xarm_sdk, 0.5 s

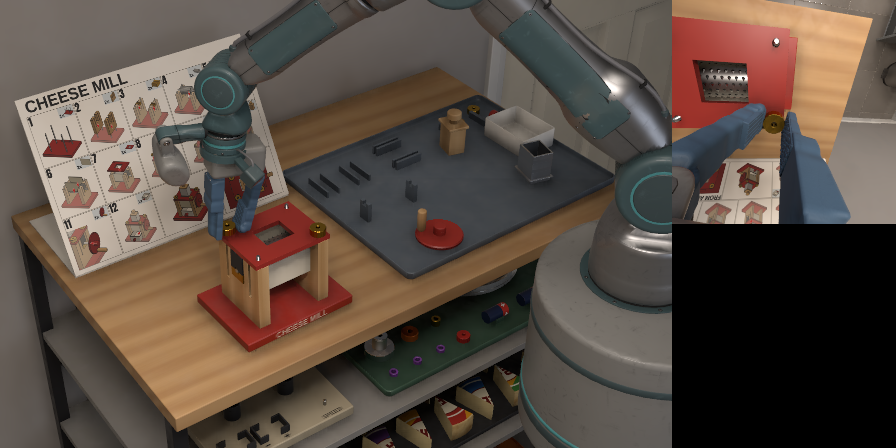R 474 446 153, 2 10 -99, 18 98 10, 24. Base. Camera -759 1073 1165, 67 -46 -59, -56 -83 1
arm.set_servo_cartesian([474.2, 446.1, 153.1, 174.2, 0.0, 169.8])
arm.set_gripper_position(230)
base.move(0.0, 0.0, 0.0)

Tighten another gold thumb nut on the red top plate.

arm.set_servo_cartesian([480.6, 443.6, 154.6, 174.1, 0.3, 136.8])
arm.set_gripper_position(0)
base.move(0.1, -0.2, 0.0)
